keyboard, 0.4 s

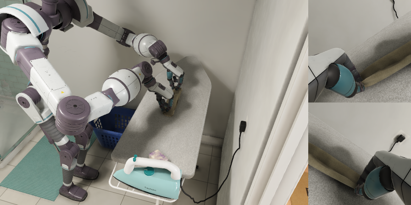R 65 848 1111, 1 100 0, 96 -1 -27, 0, tips 22 53 153, 24 73 155, 9 54 84. L 133 851 1333, 0 100 -1, -96 0 28, 0, tips 22 -53 153, 24 -73 155, 9 -53 86. Camera 1755, 1 59 81, 100 -1 0

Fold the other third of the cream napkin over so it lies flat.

R> d5 r19 s2 middle 0 1 -4 L> d5 r18 s1 middle 0 0 -4
